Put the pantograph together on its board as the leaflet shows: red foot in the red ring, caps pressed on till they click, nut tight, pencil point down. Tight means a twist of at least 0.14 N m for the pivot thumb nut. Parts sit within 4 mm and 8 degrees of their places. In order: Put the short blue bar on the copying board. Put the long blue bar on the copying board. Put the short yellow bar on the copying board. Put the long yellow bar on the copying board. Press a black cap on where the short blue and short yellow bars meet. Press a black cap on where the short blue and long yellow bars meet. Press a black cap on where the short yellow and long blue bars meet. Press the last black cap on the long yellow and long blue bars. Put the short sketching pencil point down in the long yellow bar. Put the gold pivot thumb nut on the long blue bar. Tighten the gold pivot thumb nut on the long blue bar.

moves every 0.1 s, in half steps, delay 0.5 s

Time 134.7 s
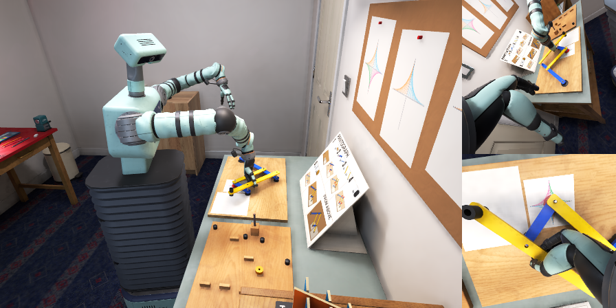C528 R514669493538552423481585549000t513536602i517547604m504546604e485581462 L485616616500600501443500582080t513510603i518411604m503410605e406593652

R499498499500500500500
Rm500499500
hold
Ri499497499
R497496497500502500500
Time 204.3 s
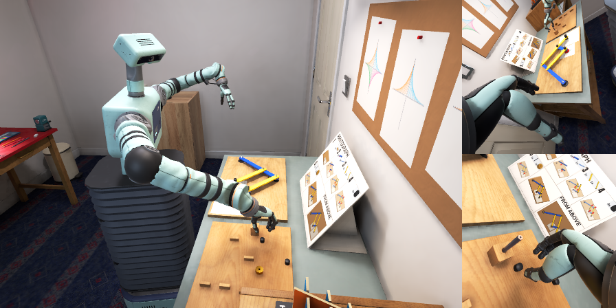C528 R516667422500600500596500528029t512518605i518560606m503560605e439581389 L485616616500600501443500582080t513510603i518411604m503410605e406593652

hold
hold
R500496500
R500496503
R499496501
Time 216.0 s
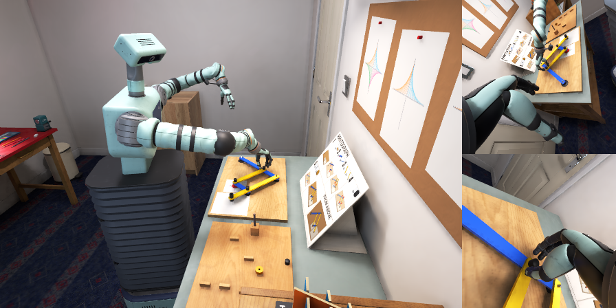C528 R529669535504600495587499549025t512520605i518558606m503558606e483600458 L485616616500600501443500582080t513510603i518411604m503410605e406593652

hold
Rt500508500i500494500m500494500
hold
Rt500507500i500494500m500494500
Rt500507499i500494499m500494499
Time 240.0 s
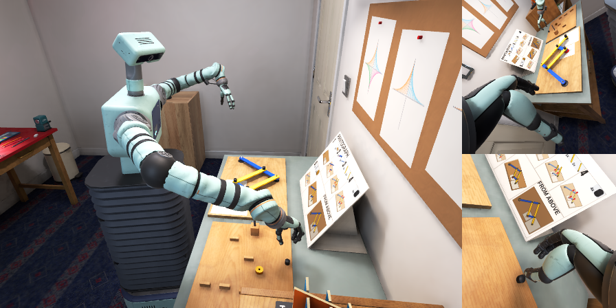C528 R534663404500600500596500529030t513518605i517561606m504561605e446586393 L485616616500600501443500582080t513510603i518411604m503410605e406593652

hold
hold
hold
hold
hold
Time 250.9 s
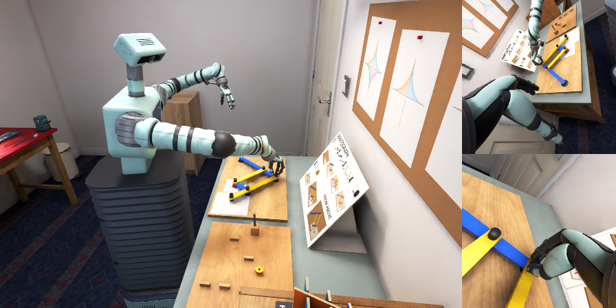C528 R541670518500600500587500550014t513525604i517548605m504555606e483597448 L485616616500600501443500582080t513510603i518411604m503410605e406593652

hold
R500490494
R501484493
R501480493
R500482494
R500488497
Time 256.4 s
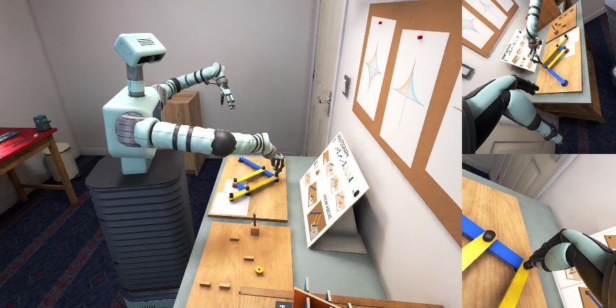C528 R542667517500600500587500549000t511538604i517542606m503542606e483595447 L485616616500600501443500582080t513510603i518411604m503410605e406593652

Ri500506499
hold
Ri500501500
hold
Rt500499500
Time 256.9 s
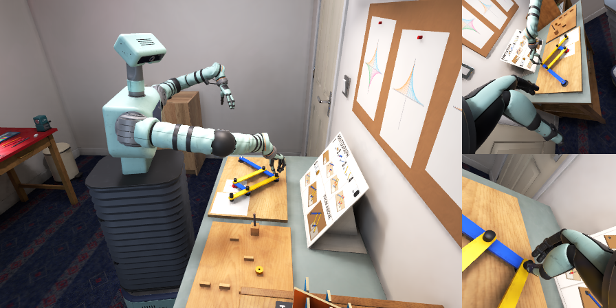C528 R542667517500600500587500549019t512524605i518556606m503554606e483595447 L485616616500600501443500582080t513510603i518411604m503410605e406593652

hold
hold
R497504497
R497512497
R497514497
R497514497
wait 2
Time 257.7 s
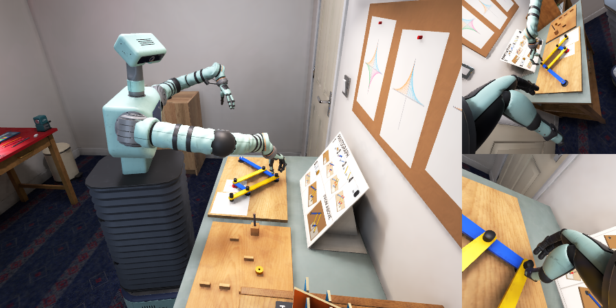C528 R542667517500600500587500550028t512519605i518559605m503560605e483595447 L485616616500600501443500582080t513510603i518411604m503410605e406593652

hold
Rt500506500i500496500m500495500
hold
Rt500506500i500496500m500495500
Rt500505500i500496500m500495500
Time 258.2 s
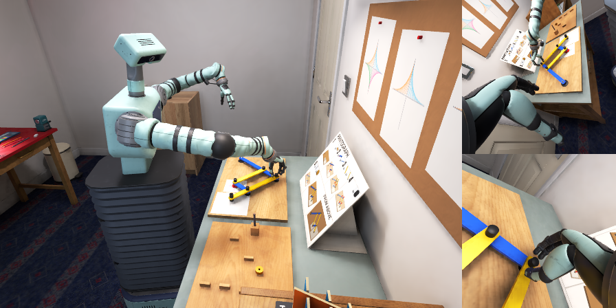C528 R542670517500600500587500549028t512519605i518559605m503560605e483598448 L485616616500600501443500582080t513510603i518411604m503410605e406593652

Rt500505500i500496500m500495500
Rt500505500i500496500m500495500
Rt500500499i500496500m500495500
Rt500499499i500496500m501500500
Rt500505499i500499500m500499499
Rt501510498i500498499m500498499
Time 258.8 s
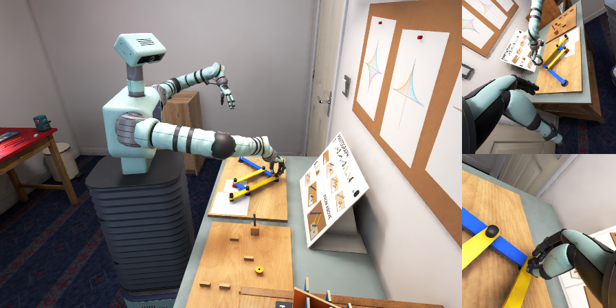C528 R542670517500600500587500549013t513527605i518553605m503552605e483598448 L485616616500600501443500582080t513510603i518411604m503410605e406593652

Rt501511498
Rt500508498
Ri499497499
hold
R499494499
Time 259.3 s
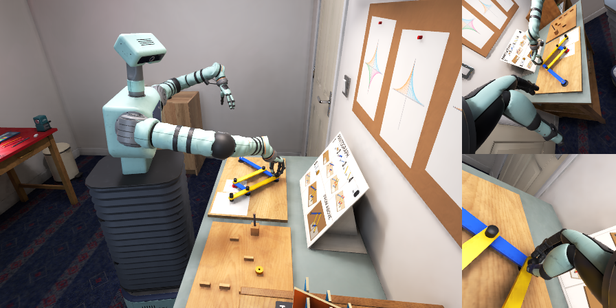C528 R542670517500600500587500549011t513527605i518551606m503550605e483598448 L485616616500600501443500582080t513510603i518411604m503410605e406593652

hold
hold
hold
R497494497
R499492499
R499492499
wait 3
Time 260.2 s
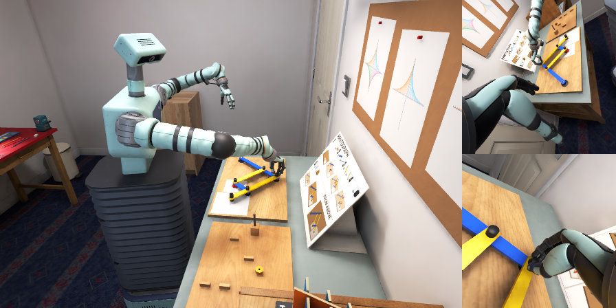C528 R542670517500600500587500550010t513529605i518551605m503551606e483598448 L485616616500600501443500582080t513510603i518411604m503410605e406593652

R497502497
R497506497
hold
Rt500506498m500496498
hold
hold
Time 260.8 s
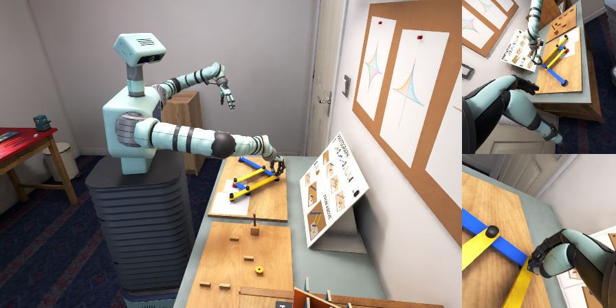C528 R542669517500600500587500550010t513529605i518551605m503551606e483597448 L485616616500600501443500582080t513510603i518411604m503410605e406593652

Rt500503499i500498499m500498499
Rt500501500i500501500m500500501
Rt500499500m500501500
Rt500499500i500502500m500502500
Rt500498500i500503500m500503500
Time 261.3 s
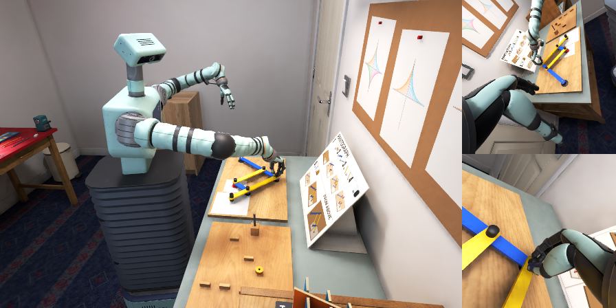C528 R542670517500600500587500550010t513528605i517551605m503550605e483598448 L485616616500600501443500582080t513510603i518411604m503410605e406593652

Rt500497500i500503500m500504500
Rt500492500i500508500m500508500
Rt500491500m501508500
hold
Rt500497500
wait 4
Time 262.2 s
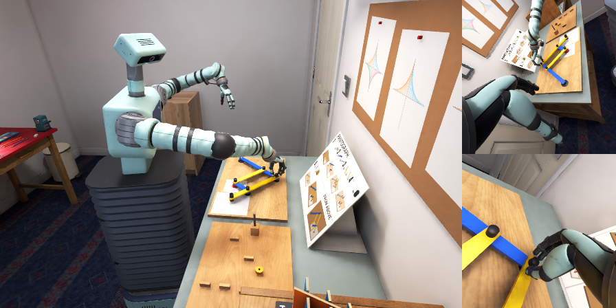C528 R542671517500600500587500549027t512520605i518560605m503559606e483598448 L485616616500600501443500582080t513510603i518411604m503410605e406593652

R497482497
R496468496
R497462497
R499464496
R496466487500496500500
R491466477500492500500e498474476
R484464459500492500500
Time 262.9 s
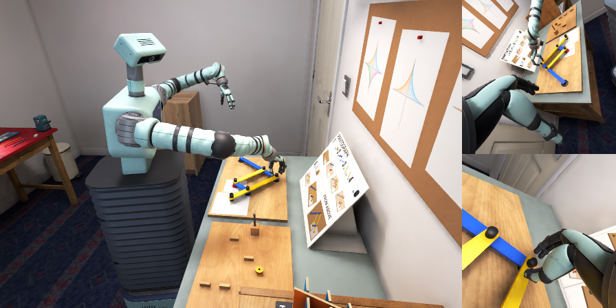C528 R542668517500600500587500550032t512517605i518561605m504562606e483597447 L485616616500600501443500582080t513510603i518411604m503410605e406593652

R478464442500492500500
R474462430500490500500
R468464421501490501500
R464468417500492503500
R464472414499490501500
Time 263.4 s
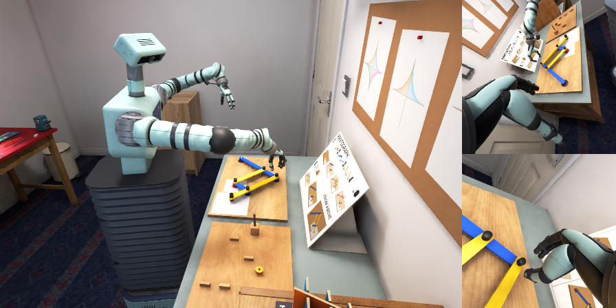C528 R541659513500600500585500553032t512517605i518561605m504562606e483591443 L485616617500600500443500582080t513510603i518411604m503410605e406593652

R464480417499490501500
R465486421500492503500e456478442
R470492425501492501500
R472498428500492500500
R472500428499492501500
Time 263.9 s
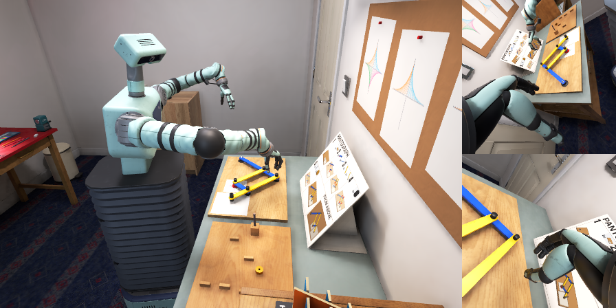C528 R533650493501600500580500560032t512517605i518561605m504562606e476583423 L485616616500600500443500582080t513510603i518411604m503410605e406593652

R474496430500492503500
R475498428501492501500
R475500428500492500500
R472500428499492501500
R471500430499494501500
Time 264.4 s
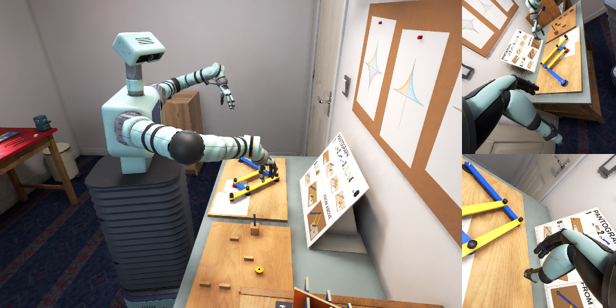C528 R525648473501600500575500566032t512517605i518561605m504562606e463578406 L485616616500600501443500582080t513510603i518411604m503410605e406593652

R470504431500494500500
R470506431500492500500
R470506431500492500500
R471506435500492500500
R483504461
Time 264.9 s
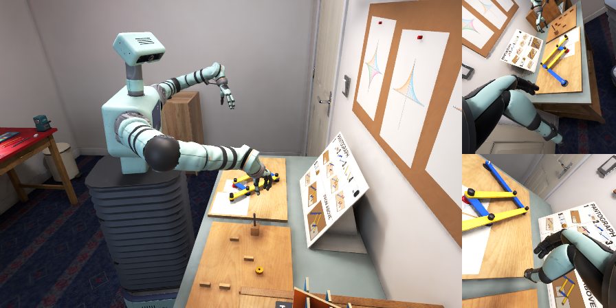C528 R518648453500600500570500572032t512517605i518561605m504562606e450576396 L485616616500600501443500582080t513510603i518411604m503410605e406593652

R494500486
R499498499499500501500
hold
hold
hold
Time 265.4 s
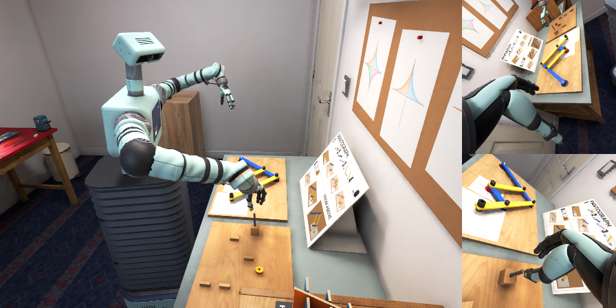C528 R510651435501600500565499576032t512517605i518561605m504562606e436575389 L485616616500600501443500582080t513510603i518411604m503410605e406593652

hold
hold
hold
R499498501
hold
hold
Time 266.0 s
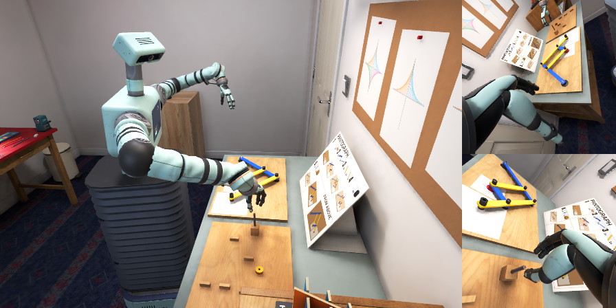C528 R510651434500600500565500576032t512517605i518561605m504562606e436575389 L485616616500600501443500582080t513510603i518411604m503410605e406593652

hold
R494510497
R493524496
R496530496
R496528496
R497516497
hold
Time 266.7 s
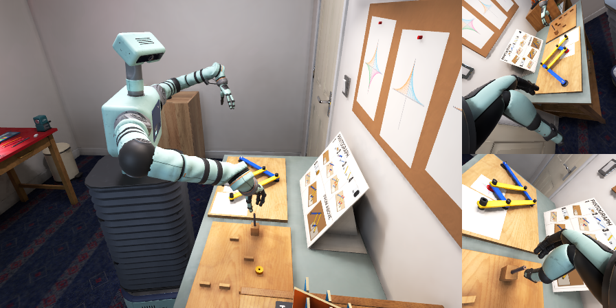C528 R510651434500600500565500576032t512517605i518561605m504562606e437575389 L485616616500600501443500582080t513510603i518411604m503410605e406593652

hold
R497496500
R497498500
R497508500
R499518501
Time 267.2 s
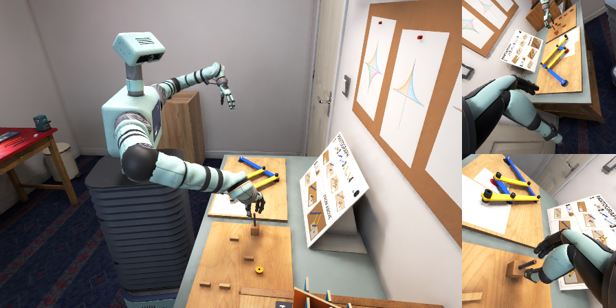C528 R509658434500600500565500576032t512517605i518561605m504562606e438578389 L485616616500600501443500582080t513510603i518411604m503410605e406593652

R499522501e516508504
R499522501
R499512501
hold
hold
hold
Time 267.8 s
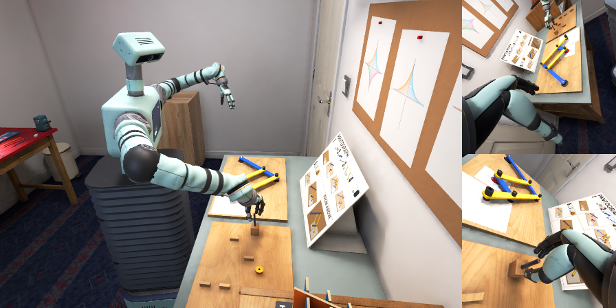C528 R509661434500600500565500576032t512517605i518561605m504562606e438579389 L485616616500600501443500582080t513510603i518411604m503410605e406593652

Rt500505499i500498500m500496499
R499498501t500507499i500496500m500494499
Rt500506500i500496500
Ri500496500m500495500
Rt500503500i500496500m500496500
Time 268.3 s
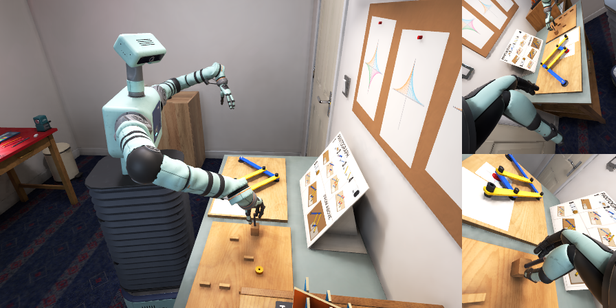C528 R509664434500600500565500576032t512517605i518561605m504562606e440580390 L485616616500600501443500582080t513510603i518411604m503410605e406593652

Rt500504500i500496500m500496500
Rt500504500i500496500m500496500
Rt500504500i500495500m500496500
Rt500504500i500495500m500496500
Rt500504500i500495500m500495500
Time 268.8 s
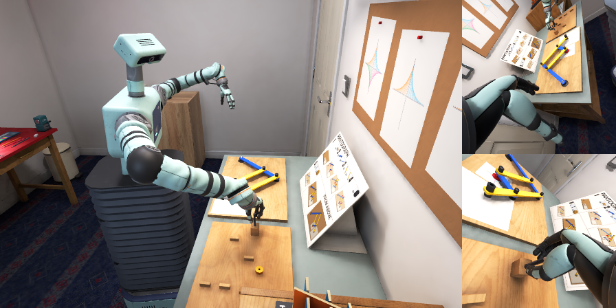C528 R509664434500600500565500576019t512524605i518556605m504555605e440580390 L485616616500600501443500582080t513510603i518411604m503410605e406593652

Rt500504500i500495500m500495500
Rt500505500i500495500m500495500
Rt500500499i500495500m499500500
Rt500503499i500499499m500499499
Rt500507497i500497498m500498498
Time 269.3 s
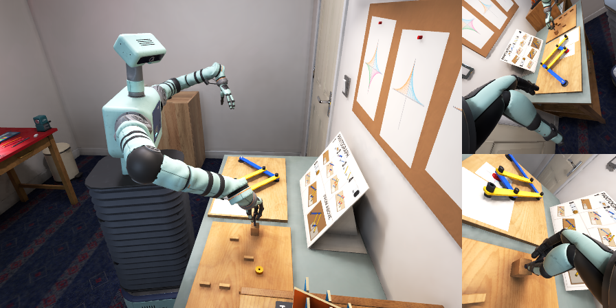C528 R509664434500600500565500576006t513530604i518549605m504548605e440580390 L485616616500600501443500582080t513510603i518411604m503410605e406593652

Rt500508497i500497498m501497498
Rt500507498
Rm500496498
R499492499t500505498
R497486497t500505498
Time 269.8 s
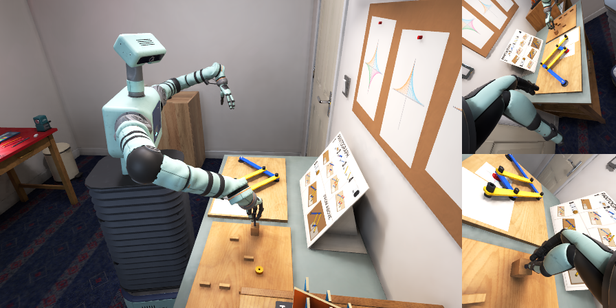C528 R509664434500600500565500576000t513532604i518544605m503546605e440580390 L485616616500600501443500582080t513510603i518411604m503410605e406593652

R497482497
R499480499
R499478499
R499476499
R499472499
